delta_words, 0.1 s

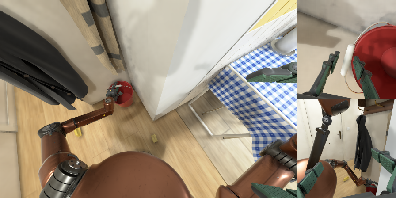R 142 136 9, -99 7 10, 8 -24 97, 138. L -309 848 466, -2 50 87, 8 87 -50, 46. Head 15 69. Camera 1240, 0 93 36, 100 0 0

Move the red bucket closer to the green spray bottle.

L down 1 close 40
